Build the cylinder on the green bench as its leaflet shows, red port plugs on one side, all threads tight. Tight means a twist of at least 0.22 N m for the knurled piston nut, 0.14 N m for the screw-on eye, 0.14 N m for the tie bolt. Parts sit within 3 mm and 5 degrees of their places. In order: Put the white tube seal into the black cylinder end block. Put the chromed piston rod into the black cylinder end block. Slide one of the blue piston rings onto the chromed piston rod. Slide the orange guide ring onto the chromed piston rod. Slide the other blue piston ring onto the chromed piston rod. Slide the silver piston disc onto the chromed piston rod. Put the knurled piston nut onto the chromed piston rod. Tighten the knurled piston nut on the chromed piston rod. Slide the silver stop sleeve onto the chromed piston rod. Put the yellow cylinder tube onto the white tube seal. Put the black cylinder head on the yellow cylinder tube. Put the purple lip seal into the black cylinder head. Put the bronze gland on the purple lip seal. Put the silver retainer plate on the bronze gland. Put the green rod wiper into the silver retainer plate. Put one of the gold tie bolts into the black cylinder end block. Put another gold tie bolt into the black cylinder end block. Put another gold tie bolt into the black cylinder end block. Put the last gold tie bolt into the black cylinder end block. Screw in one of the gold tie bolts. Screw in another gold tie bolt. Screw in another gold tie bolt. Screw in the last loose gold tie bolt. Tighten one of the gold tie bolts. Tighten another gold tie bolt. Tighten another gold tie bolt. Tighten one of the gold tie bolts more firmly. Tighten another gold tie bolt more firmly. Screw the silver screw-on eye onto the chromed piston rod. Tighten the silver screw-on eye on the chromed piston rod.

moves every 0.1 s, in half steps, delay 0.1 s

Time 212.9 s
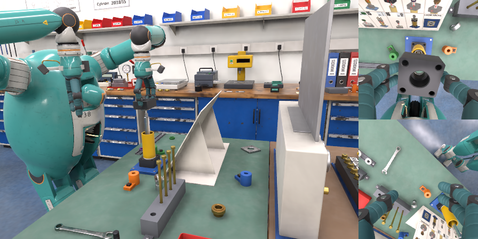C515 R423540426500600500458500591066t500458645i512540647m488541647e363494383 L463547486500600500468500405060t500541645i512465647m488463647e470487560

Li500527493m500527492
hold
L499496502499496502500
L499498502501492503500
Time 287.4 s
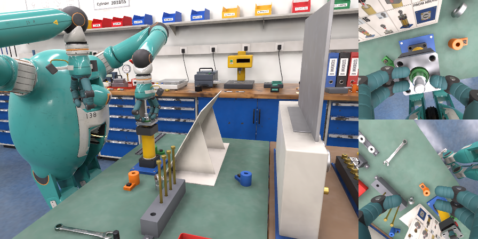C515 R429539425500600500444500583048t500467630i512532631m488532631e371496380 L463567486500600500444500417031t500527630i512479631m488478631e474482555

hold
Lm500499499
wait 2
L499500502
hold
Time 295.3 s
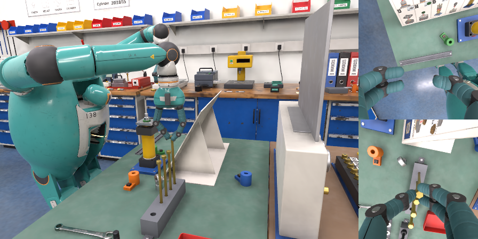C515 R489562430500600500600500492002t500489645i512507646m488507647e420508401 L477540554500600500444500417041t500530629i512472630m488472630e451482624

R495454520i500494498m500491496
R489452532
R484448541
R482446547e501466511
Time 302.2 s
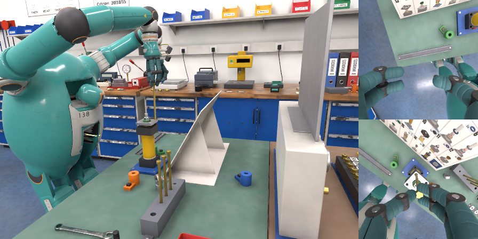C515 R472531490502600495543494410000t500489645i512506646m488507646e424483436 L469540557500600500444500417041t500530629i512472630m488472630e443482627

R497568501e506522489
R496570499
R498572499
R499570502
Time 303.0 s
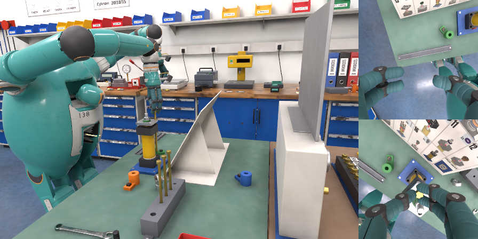C515 R471558490503600494543493410000t500489645i512506646m488506646e427495432 L469540557500600500444500417041t500530629i512472630m488472630e443482627

R499516502
R500514500
R500512500
R498510499
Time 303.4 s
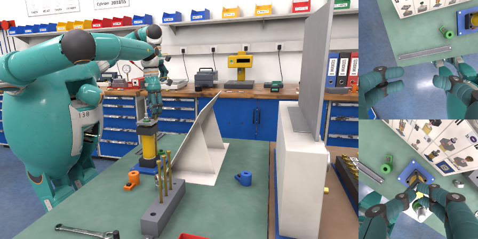C515 R471562490503600494543493410000t500489645i512506646m488506646e428497432 L469540557500600500444500417041t500530629i512472630m488472630e443482627

hold
R500504500
Rt500509497i500495498m500492497
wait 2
R500502500
R498500499
R498500499
R496500499
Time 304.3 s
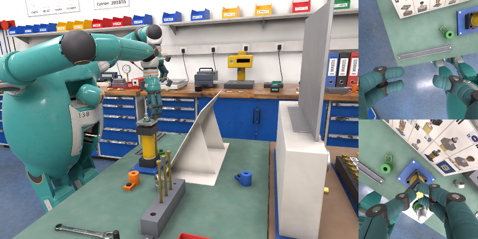C515 R471562491503600494543493410000t500489645i512506646m488507646e428497432 L469540557500600500444500417041t500530629i512472630m488472630e443482627

R499500497
R501500496
R503500499
R504500499
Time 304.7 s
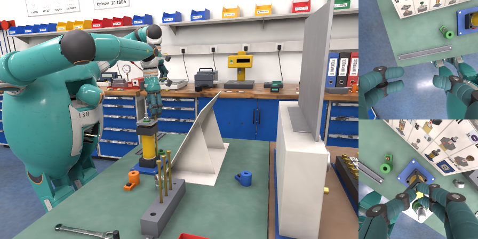C515 R471562490503600494543493410000t500489645i512506646m488507646e428497431 L469540557500600500444500417041t500530629i512472630m488472630e443482627

R504500501
R503500503
R501500504t500507497i500496498m500492497
R499500504t500506498i500497499m500493498
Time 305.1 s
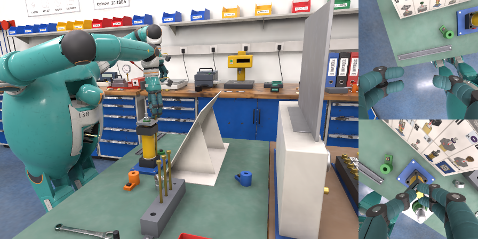C515 R471562490503600494543493410000t500489645i512506646m488507646e428498432 L469540557500600500444500417041t500530629i512472630m488472630e443482627

R497502503
Ri500496499m500494498
R496502499t500505498
Rt500507497i500495498
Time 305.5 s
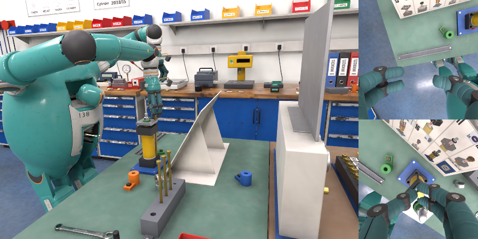C515 R471562491503600494543493410000t500490645i512506646m488506646e428497432 L469540557500600500444500417041t500530629i512472630m488472630e443482627

R499502497i500494498m500493497
R503502499t500509496i500493497m500491496
hold
hold
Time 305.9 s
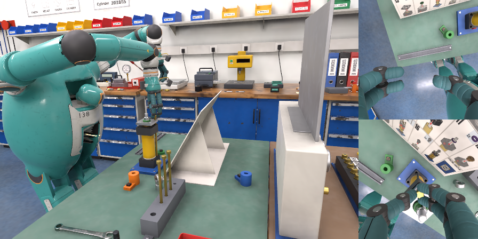C515 R471562491503600494543493410000t500490645i512506646m488506647e428497432 L469540557500600500444500417041t500530629i512472630m488472630e443482627

hold
hold
R498504499
R498506499
R499508497
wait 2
R501506498498500499500
R501502498
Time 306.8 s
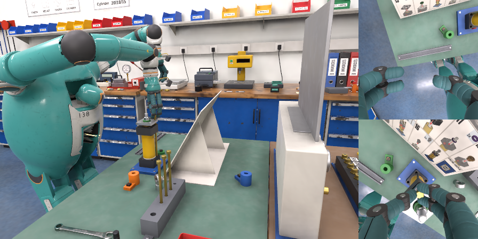C515 R471562491504600494543493410000t500490645i512506646m488506646e428498432 L469540557500600500444500417041t500530629i512472630m488472630e443482627

R501498498501500498500
hold
R503500497
R504500499
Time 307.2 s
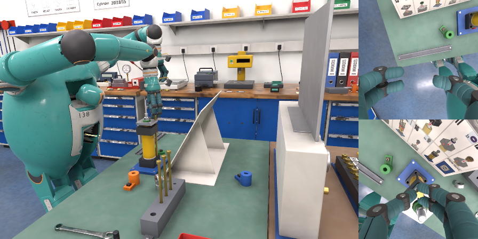C515 R471562490505600494543493410000t500490645i512506646m488506646e428497431 L469540557500600500444500417041t500530629i512472630m488472630e443482627

R503500503
R501500504
R498500506
R494502504
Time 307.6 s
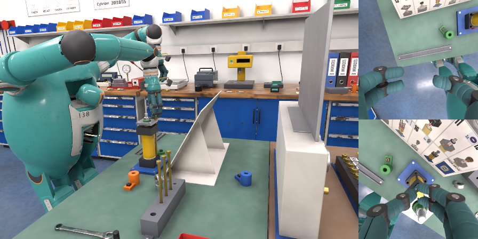C515 R471562491505600494543493410000t500490645i512506646m488506646e428497432 L469540557500600500444500417041t500530629i512472630m488472630e443482627

R494502500t500504498i500497499m500496498
R495502496
R498502495
R500500494m500495498
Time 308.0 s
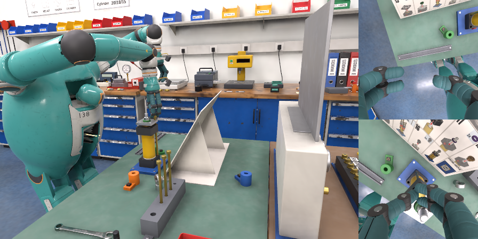C515 R470562491505600494543493410000t500492644i512503645m488504646e428497431 L469540557500600500444500417041t500530629i512472630m488472630e443482627

R503500492
R506502496
R507502498t500503499
R503502499t500501500i500501500m500500501
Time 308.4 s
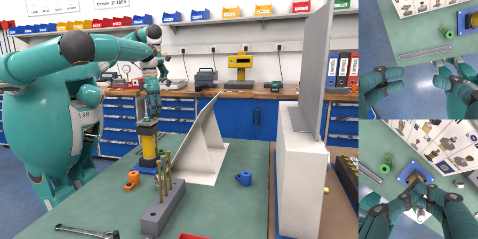C515 R471562490505600494543493410000t500493643i512502645m488501645e427498431 L469540557500600500444500417041t500530629i512472630m488472630e443482627

R502504501
R502504501
hold
hold
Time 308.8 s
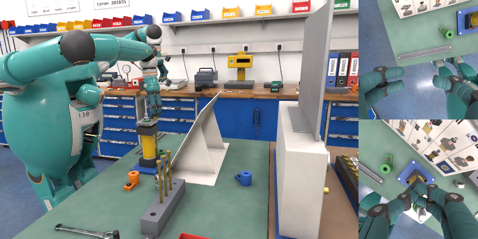C515 R471562490505600494543493410000t500493644i512503645m488501645e428498431 L468540557500600500444500417041t500530629i512472630m488472630e443482627

R502500501m500500499
R502498501
R502496501t500502499i500499500m500499499
R502492501
R502492501
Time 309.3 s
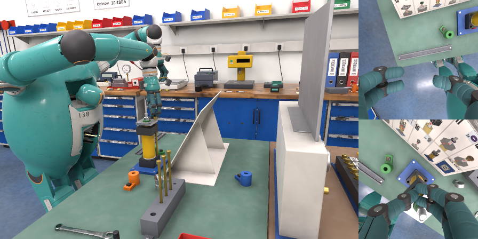C515 R471561491504600494543493410000t500493644i512503645m488502645e428497431 L469540557500600500444500417041t500530629i512472630m488472630e443482627

R501492503t500502500
R501492503t500503499i500498499m500498499
R500500500t500504499 L500500500
Rt500505498i500497499m500497499
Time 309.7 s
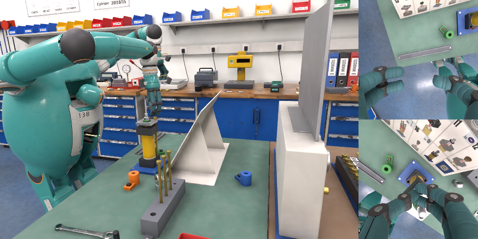C515 R471560491505600494543493410000t500493644i512503645m488502645e427496432 L469540557500600500444500417041t500530629i512472630m488472630e443482627

Rt500505498i500496499m500496499
Rt500505498
Rm500495498
Rt500506498
Rt500503499i500499499m500499499
Rt500494500i500508500m500508500
Rt500486501i500515501m500516501
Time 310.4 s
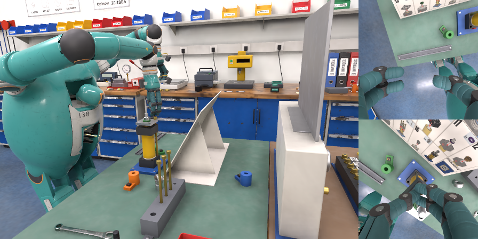C515 R471560491505600494543493410000t500494644i512503645m488502645e427497431 L469540557500600500444500417041t500530629i512472630m488472630e443482627

Rt500485502i500516502m500517502
Rm500513501
hold
hold
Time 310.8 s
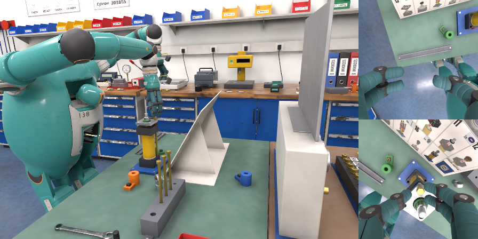C515 R471560491505600494543493410021t500480646i512518647m488518647e427497431 L469540557500600500444500417041t500530629i512472630m488472630e443482627

Rm500501500
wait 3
R499484497500496500500
R500470494500492500500
R504466476499482502500
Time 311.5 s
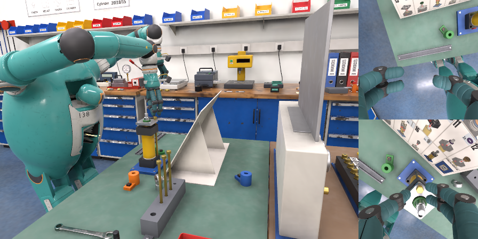C515 R471559491505600494544493411024t500479646i512519647m488520646e427496431 L469540557500600500444500417041t500530629i512472630m488472630e443482627

R510472453499472502500
R516484427501466503500
R520492410501464503500
R522498404501462504500
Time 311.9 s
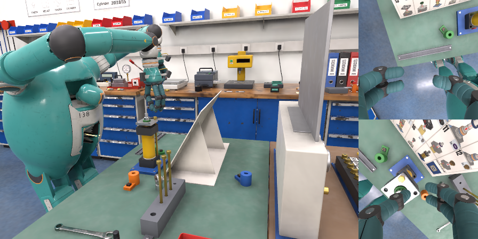C515 R473553478505600496563494423024t500479646i512519647m488520646e424495425 L469540557500600500444500417041t500530629i512472630m488472630e443482627

R521500406501462504500
R521502406501462503500e472508457
R524500405501462503500e474504464
R525498403499460502500
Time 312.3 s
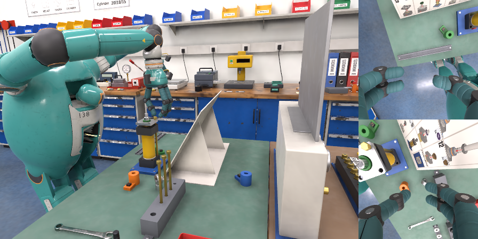C515 R478553460503600498581496441024t500479646i512519647m488520646e418498414 L469540557500600500444500417041t500530629i512472630m488472630e443482627

R522496404499460502500
R520498403501462503500
R522502404501462503500
R520510410499464502500
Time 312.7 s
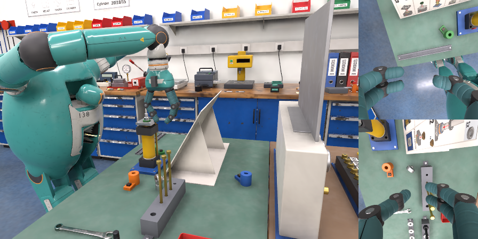C515 R483552436501600500596499470024t500479646i512519647m488520646e413500408 L469540557500600500444500417041t500530629i512472630m488472630e443482627

R518516424499466502500
R512528453499476502500
R506536481500488500500
R504524495498494499500
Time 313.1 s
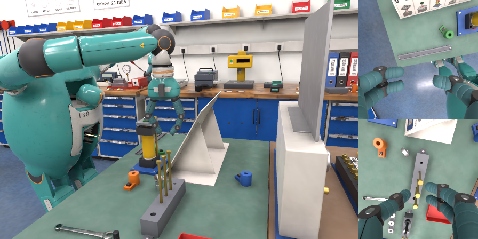C515 R486557422500600500600500491024t500479646i512519647m488520646e413504406 L469540557500600500444500417041t500530629i512472630m488472630e443482627

hold
R499500502500500500500
hold
R500504500
R500518500
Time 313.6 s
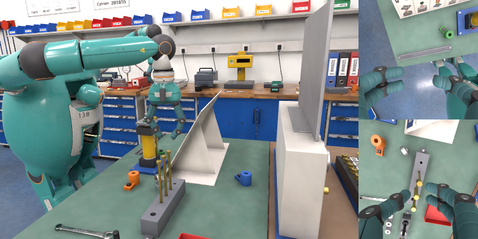C515 R486559422500600500600500493024t500479646i512519647m488520646e413505406 L469540557500600500444500417041t500530629i512472630m488472630e443482627

R498534499e498510495
R498540499e498512495
R498536499e498514495
R500530500e499514497
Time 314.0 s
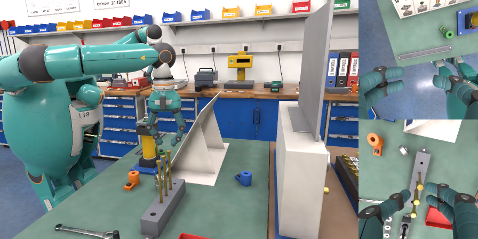C515 R486565421500600500600500493024t500479646i512519647m488520646e413507405 L469540557500600500444500417041t500530629i512472630m488472630e443482627

R498524499
R500518500
R501514498
hold
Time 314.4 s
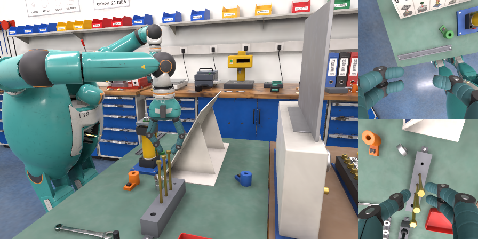C515 R486571421500600500600500493024t500479646i512519647m488520646e413510405 L469540557500600500444500417041t500530629i512472630m488472630e443482627

R500502500
hold
hold
Rt500505500i500495500m500496501
R498500499t500506500i500494500m500496501
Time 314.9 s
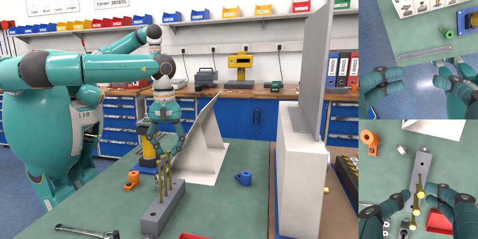C515 R486572421500600500600500493024t500479646i512519647m488520646e413511405 L469540557500600500444500417041t500530629i512472630m488472630e443482627

Rt500506500m500495500
Rt500506500i500494500m500494500
Rt500506500i500494500m500493500
Rt500506500i500494500m500494500
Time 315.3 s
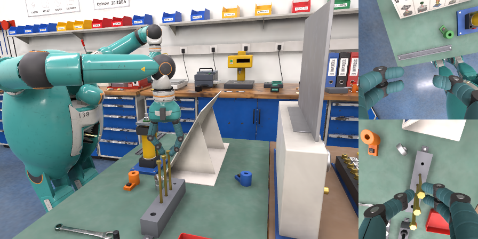C515 R486572421500600500600500493010t500486646i512513647m488514647e413511405 L469540557500600500444500417041t500530629i512472630m488472630e443482627

Rt500506499i500494499m500493499
Rt500502499i500498499m500497499
Rt500505497i500497498m500494497
Rt500509495i500494497m500492496
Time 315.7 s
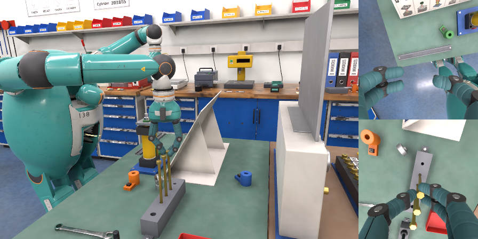C515 R486572421500600500600500493004t500489646i512508647m488511648e413511405 L469540557500600500444500417041t500530629i512472630m488472630e443482627

Rt500512495i500493497m500490496
hold
hold
hold
R500492500t500506497i500496499m500493497
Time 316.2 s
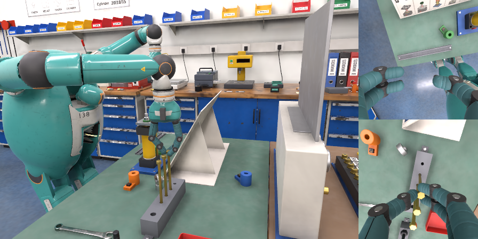C515 R486572421500600500600500493001t500491645i512507646m488510647e413511405 L469540557500600500444500417041t500530629i512472630m488472630e443482627

R502484501
R500476500
R498472499t500507497
R498464499t500508496i500496498m500492497
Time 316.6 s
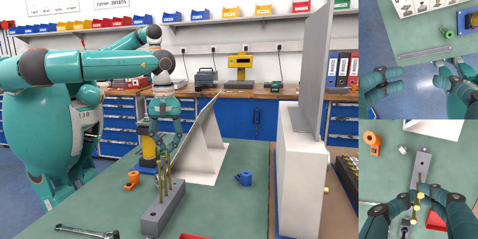C515 R486568421500600500600500493001t500490645i512507646m488510647e413509405 L469540557500600500444500417041t500530629i512472630m488472630e443482627

R499456502t500509496i500495498m500491497
R497454509500492500500t500510495i500494497m500490496
R492456518500480500500
R483452537500462500500
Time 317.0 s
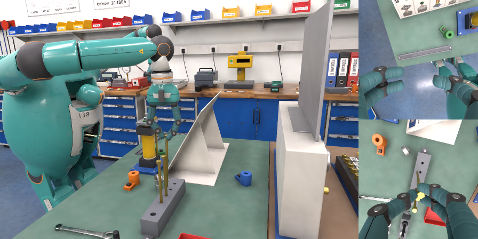C515 R485558422500600500600500497000t500491645i512507646m488510647e412505405 L469540557500600500444500417041t500530629i512472630m488472630e443482627

R473446554502444501500e492470499
R467440565502432501500e493466502
R467438567502428501500e496470507
R466438569502428501500e499472510
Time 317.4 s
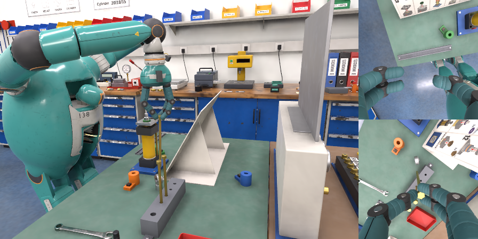C515 R479546435500600501592499540000t500491645i512507646m488510647e411499405 L469540557500600500444500417041t500530629i512472630m488472630e443482627

R466436569502428501500e502472513
R465438566502428501500e506474515
R465434564502428501500e506472519
R465436566502428501500e505462523
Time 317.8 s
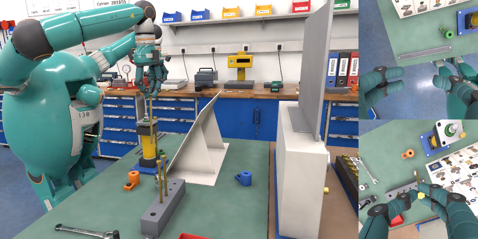C515 R471532449500600502556499583000t500491645i512507646m488510647e411493408 L469540557500600500444500417041t500530629i512472630m488472630e443482627

R464442570504428501500e502456526
R462456574504428501500e502458526
R462464576503428499500e503462528
R462484576503432499500e510482527
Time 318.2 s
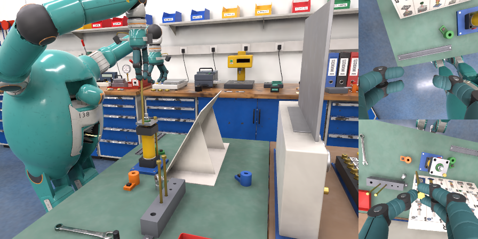C515 R463520465499600503504497600000t500491645i512507646m488510647e412484413 L469540557500600500444500417041t500530629i512472630m488472630e443482627

R464494574503436499500e515496524
R472508558503450499500e517506518
R483516538502466501500e513510511
R492510518502482501500
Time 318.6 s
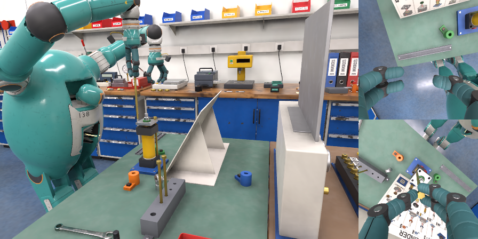C515 R456520479498600504464496593000t500491645i512507646m488510647e415482419 L469540557500600500444500417041t500530629i512472630m488472630e443482627

hold
hold
hold
R499502497503500499500
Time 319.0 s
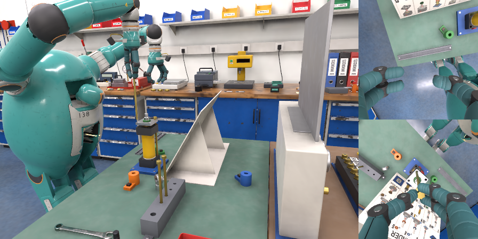C515 R455521481498600504457495590000t500491645i512507646m488510647e416483419 L469540557500600500444500417041t500530629i512472630m488472630e443482627

R499506497
R499506497503500499500
R500506500
hold
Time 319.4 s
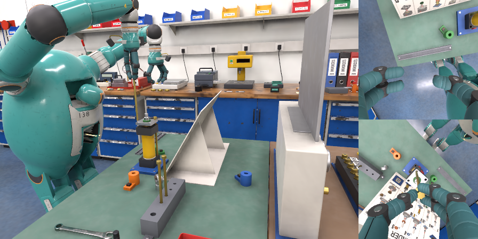C515 R455522481499600506456494590000t500491645i512507646m488510647e415483418 L469540557500600500444500417041t500530629i512472630m488472630e443482627

hold
hold
R500502500
R499504502
